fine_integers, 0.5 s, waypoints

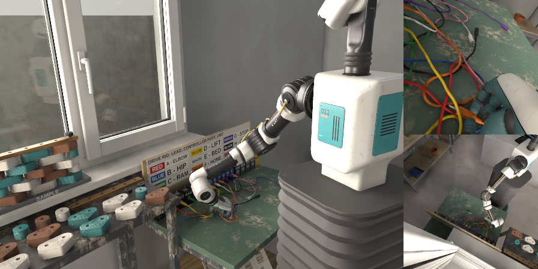R 141 -520 -1, -1 -27 -96, -100 3 0, 0, tips 19 38 105, 18 58 107, 7 43 65, -9 41 58, -21 40 53. Base. Camera 732 609 783, -40 -86 -30, -90 43 -4
14140,-52000,-136,20436,-20999,2839,0,1854,3780,10517,1846,5845,10711,671,4336,6540,-950,4060,5771,-2125,4000,5278,0,0,0

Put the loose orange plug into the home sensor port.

18320,-51023,5922,23380,-20550,2642,0,2069,5881,9083,2343,3640,9221,671,4436,6273,-1050,4174,5639,-2110,4045,5144,-14,-1,4
